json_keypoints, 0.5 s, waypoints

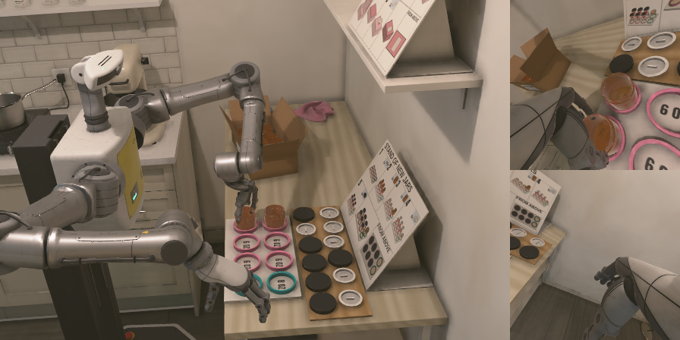R 446 -516 252, 0 0 -100, 99 -17 0, 104, tips 9 -10 133, 25 112 135, 6 113 135, -11 113 131. L 442 104 63, -13 -15 -98, -48 -85 19, 41, tips 12 -12 134, 17 -90 136, 7 -48 68, -11 -46 60. Base. Camera 539 -1391 1101, -3 86 -50, 100 1 -5
{"right": {"points": [446.3, -516.5, 371.7, 385.4, -505.6, 251.7, 507.2, -526.9, 251.7], "thumb": [8.8, -10.0, 133.1], "index": [24.9, 112.3, 134.9], "middle": [6.5, 112.7, 135.3], "ring": [-11.3, 113.2, 131.3]}, "left": {"points": [457.8, 122.2, 180.5, 427.4, 78.3, 68.8, 456.8, 130.3, 57.0], "thumb": [12.3, -11.9, 133.9], "index": [17.0, -89.8, 135.6], "middle": [7.0, -48.2, 67.8], "ring": [-10.8, -46.4, 60.1]}, "base": [0.0, 0.0, 0.000]}

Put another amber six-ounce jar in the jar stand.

{"right": {"thumb": [8.8, -9.9, 133.1], "index": [24.9, 112.2, 134.9], "middle": [6.5, 112.7, 135.4], "ring": [-11.4, 113.0, 131.4]}, "left": {"points": [457.5, 122.5, 179.1, 425.5, 76.0, 68.1, 457.4, 132.6, 55.0], "thumb": [11.8, -7.3, 133.9], "index": [16.9, -94.1, 135.6], "middle": [7.1, -48.0, 68.0], "ring": [-10.7, -45.6, 60.7]}, "base": [0.0, 0.1, 0.000]}
